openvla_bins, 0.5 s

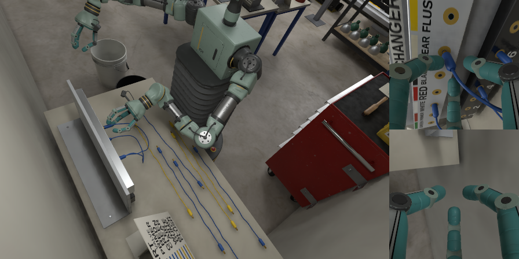R -504 -364 990, -48 83 29, -83 -33 -44, 26, tips 0 -21 147, 18 11 147, -18 11 146. L -340 -18 943, -78 59 -21, -39 -19 90, 29, tips 0 22 146, 19 -12 146, -20 -12 147. Base. Camera 1018, 20 -53 -83

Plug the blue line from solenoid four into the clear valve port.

128 128 128 128 128 128 48 128 128 128 128 128 128 128 128 128 128 128 127 128 128 128 22 128 124 128 125 130 128 132 131 128 128 128 128
